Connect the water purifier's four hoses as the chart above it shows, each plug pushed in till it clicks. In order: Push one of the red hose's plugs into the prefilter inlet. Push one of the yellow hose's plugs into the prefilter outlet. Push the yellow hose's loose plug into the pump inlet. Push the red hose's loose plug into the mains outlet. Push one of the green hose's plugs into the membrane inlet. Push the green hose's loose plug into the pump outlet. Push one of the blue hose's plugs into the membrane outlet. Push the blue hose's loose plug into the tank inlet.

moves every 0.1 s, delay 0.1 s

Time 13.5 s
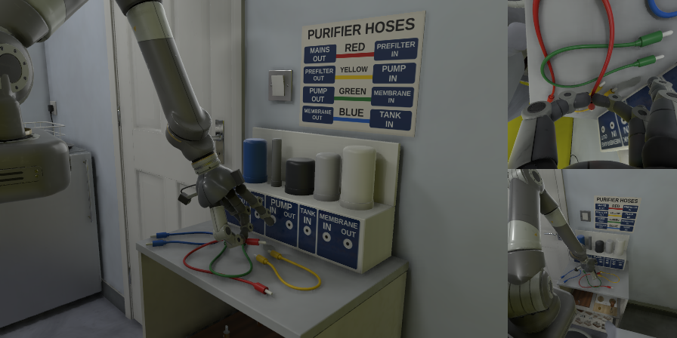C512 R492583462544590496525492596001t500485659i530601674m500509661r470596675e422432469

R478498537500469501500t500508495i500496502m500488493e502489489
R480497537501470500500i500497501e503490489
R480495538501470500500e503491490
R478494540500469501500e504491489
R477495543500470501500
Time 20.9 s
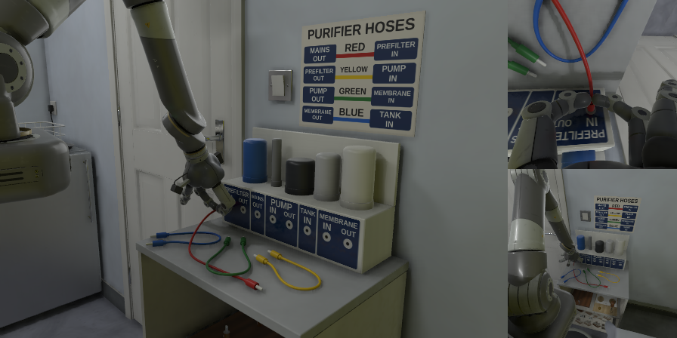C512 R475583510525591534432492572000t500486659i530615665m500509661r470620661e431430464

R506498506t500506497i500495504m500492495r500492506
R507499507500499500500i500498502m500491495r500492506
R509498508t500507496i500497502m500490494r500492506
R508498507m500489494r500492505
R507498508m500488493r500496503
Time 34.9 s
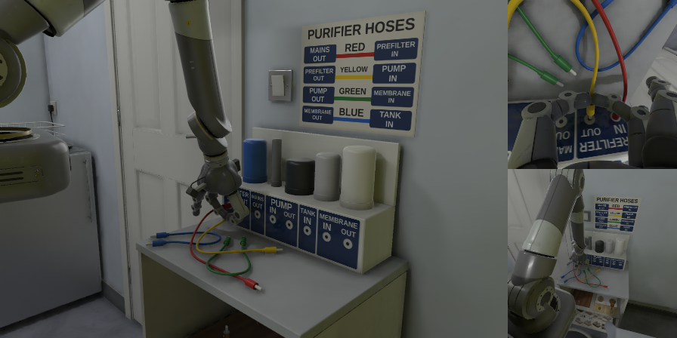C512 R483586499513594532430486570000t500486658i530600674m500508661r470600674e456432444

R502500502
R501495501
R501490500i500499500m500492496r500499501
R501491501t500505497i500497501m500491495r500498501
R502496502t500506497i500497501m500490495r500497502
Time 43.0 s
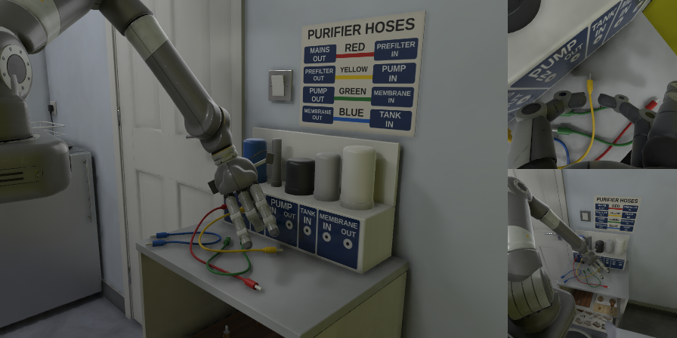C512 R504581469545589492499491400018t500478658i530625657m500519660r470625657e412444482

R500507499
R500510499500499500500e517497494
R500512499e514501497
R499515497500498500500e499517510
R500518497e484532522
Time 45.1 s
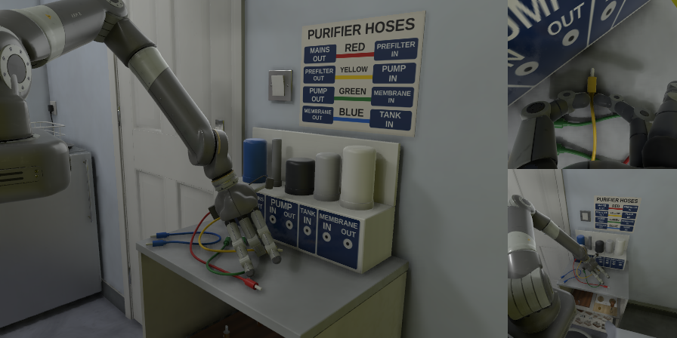C512 R505596469545589494503491400002t500485658i530625657m500511660r470625657e412461490

Rt500504500m500495500
Rt500501499i500499501m500496498r500499501
Rt500505497i500496504m500492495r500495505
Rt500507496i500493506m500487492r500493506
R500501500i500491507r500492506
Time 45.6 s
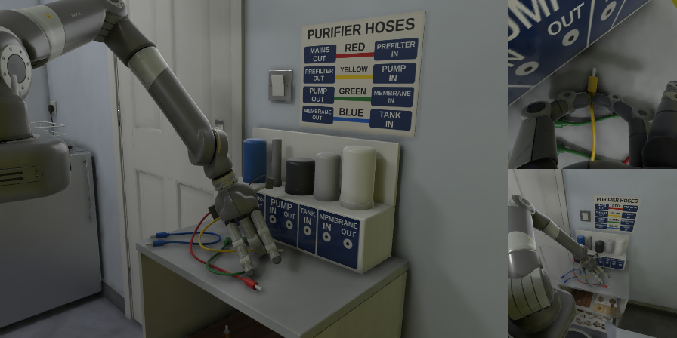C512 R505596468545589494503491400001t500485658i530621661m500510661r470621661e412461490

Ri500490507r500490507
R500500500i500493505r500492506
R500495500r500493505
R501489501e502486494
R502478500i500502499r500497502
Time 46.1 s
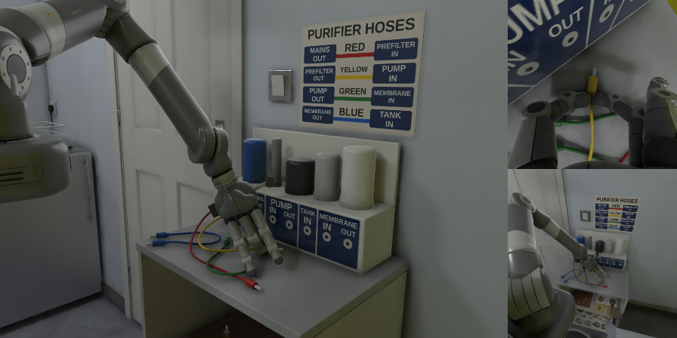C512 R505593468545589493503490401001t500485658i530606672m500510661r470607671e413457488

R502466500t500506497m500490494e503463481
R501465499500499500500e495469484
R498478497500495500500m500491494r500503498e491484492
R496490495500491500500m500490494e485501503
R495494495500489500500e479512510
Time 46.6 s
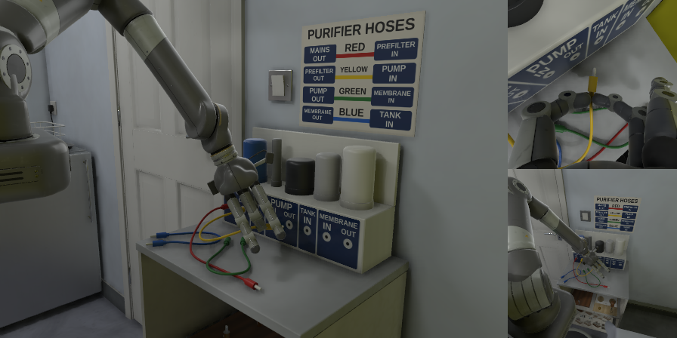C512 R504580467545589496511491401001t500485658i530608670m500510661r470605672e410445483

R495494496500489500500e477517512
R495494496500488500500t500504498m500493496e478518511
R493494496500482500500i500501499r500504497e476526514
R491493496500475500500r500505497e476535517
R490494503500470499500t500505497m500491495r500504497e489527511
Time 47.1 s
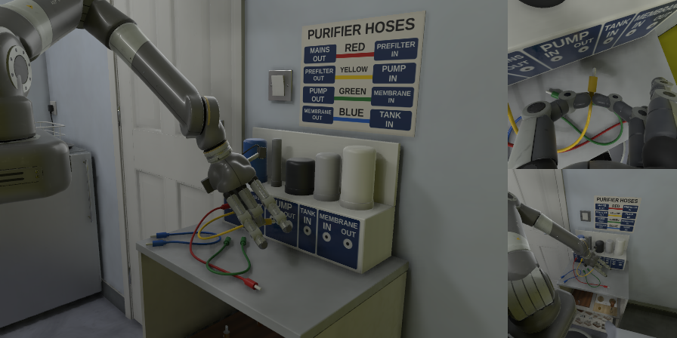C512 R500576465543589513547490412001t500485658i530608670m500510661r470606672e397458490

R492497511501469500500t500506497i500497502m500490494e506510504
R499509516501477500500i500495503m500489494r500502498
R505523518500490500500t500507496m500488493
R507522516500497501500
R508510511t500508496i500498501
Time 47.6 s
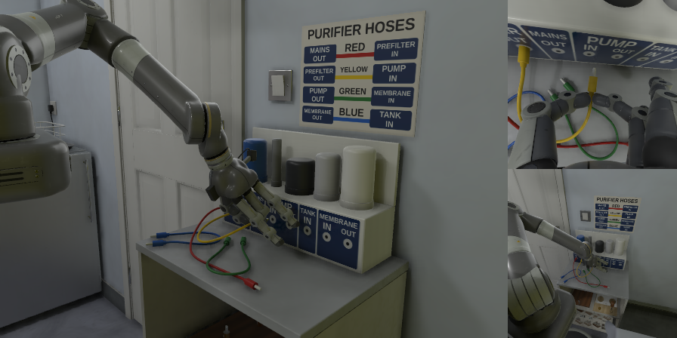C512 R501582474538589525570490429001t500485658i530604673m500510661r470602674e400467493

R506501505t500507496i500498501
R503500502t500505497i500497501m500491495r500505497
R501500502t500504498m500493496r500506496
Rr500507495
Ri500498500r500506496
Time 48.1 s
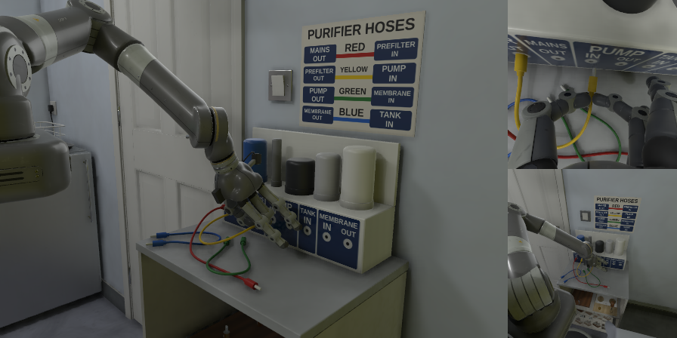C512 R503583475538589525570491429001t500485658i530600674m500510661r470604673e402467493

Ri500499500r500506496
hold
hold
R500500502501496500500
R500500505501492500500
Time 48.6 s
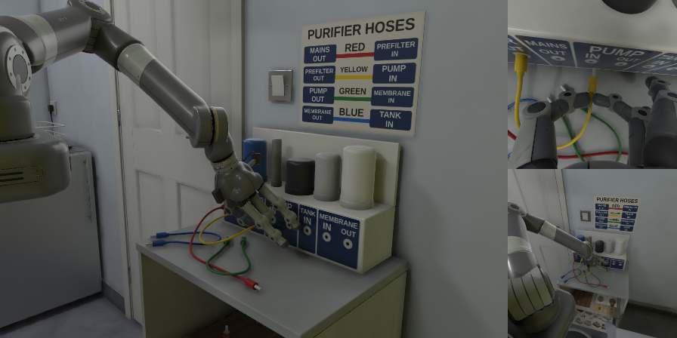C512 R502583476537589527572491432001t500485658i530599674m500510661r470606671e402468493

R502500505r500504497
R502500504t500505497i500499501m500492495r500503498
R502500503i500498501m500493496
R502500503t500504498i500499501
R503500503r500504497
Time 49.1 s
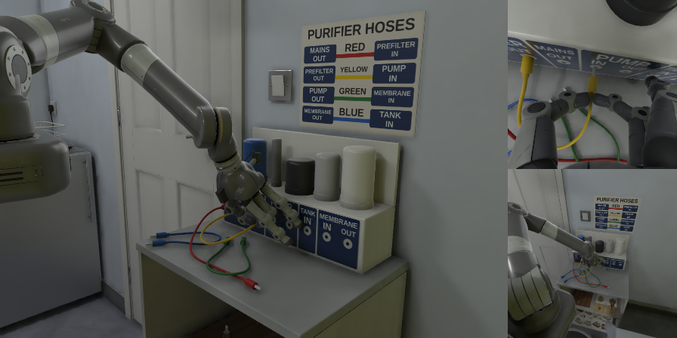C512 R504583478536589528574491434001t500485658i530598675m500510661r470607671e404468493

R503500503i500501499
Rt500505497m500492495r500503498
R503500503i500499500m500491495r500503498
Rt500506497i500498501m500490494r500502498
Rt500507496i500497502m500489493r500501499
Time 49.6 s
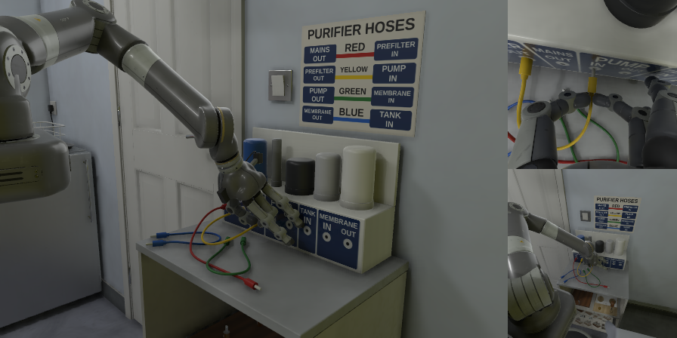C512 R504583478536589528574491434001t500485658i530598675m500510661r470607671e404468493

Rm500488493
Rt500508496m500487493
R501499503
R498499500i500499500
R495500496
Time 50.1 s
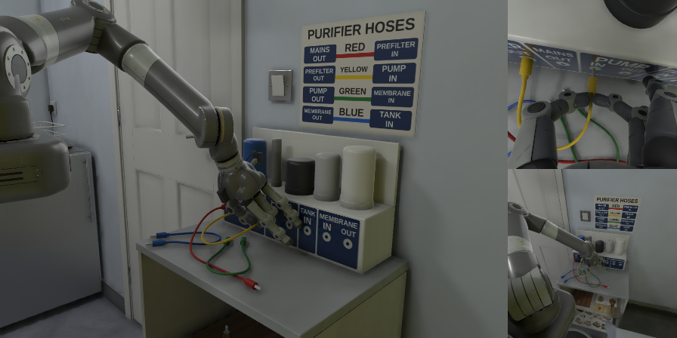C512 R504582478536589528574491434001t500485659i530595676m500510662r470604673e404467493

R493500493t500507496m500489493
R493500493t500505497m500492495r500504497
Rt500504498i500502499m500493496r500505497
R499501500i500503499r500506496
Ri500504498r500507495
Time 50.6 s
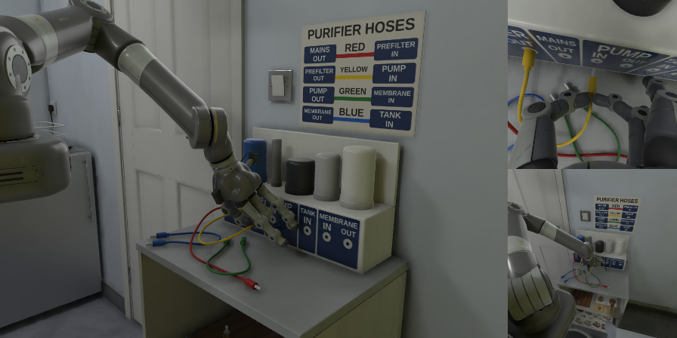C512 R501583476536589528574491434001t500485659i530596676m500510662r470605672e403467493

R500500500
hold
hold
R504501501501501500500i500502499r500506496
R507502502
R506502503501501500500
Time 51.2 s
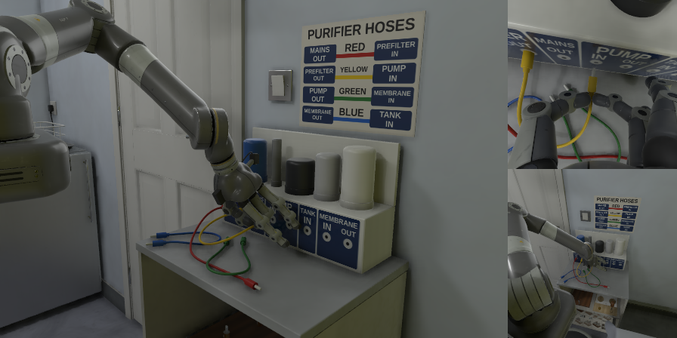C512 R503583476536589529574492433001t500485659i530599674m500510662r470606672e404468493

R504500503
R502499502
R502500502
R503501503
R504501503
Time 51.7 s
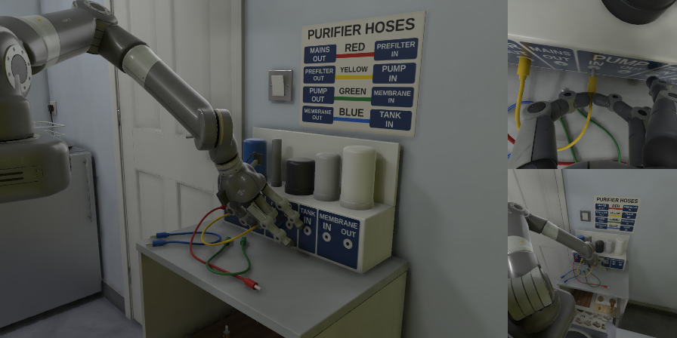C512 R504584478536589529573492432001t500485659i530600673m500510662r470607671e405468493

R504500504t500505497i500499501m500492495r500503498
R504499505t500506497i500497502m500491495r500502499
Ri500496502m500490494r500501499
Rt500507496i500496502m500489493
Rt500508496m500487493r500499500
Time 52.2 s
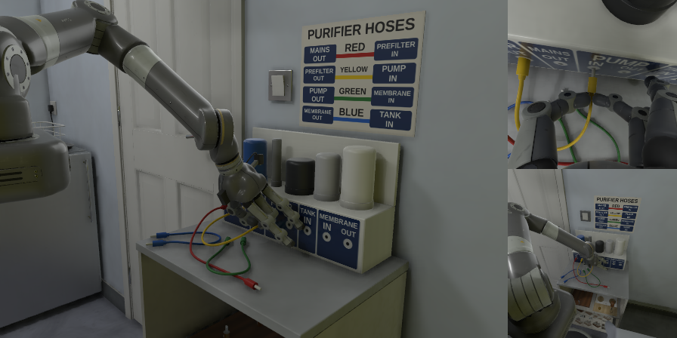C512 R504583478536589529573492433001t500485658i530597675m500510661r470608670e405468493

R504500505m500487492r500496502
R503500504r500495503
R500500501i500499500r500494504
R497499498
R494499495
